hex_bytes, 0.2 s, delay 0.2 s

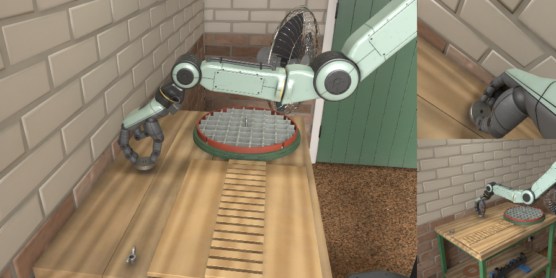R -176 486 884, 0 100 0, -99 0 15, 33, tips 20 30 148, 31 80 149, 8 84 149, -13 52 68. Base. Camera 514, 0 44 90, 100 1 0

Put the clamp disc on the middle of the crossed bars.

7E27EF7B0800800800D6F800800800800800800800800800800800800800800800
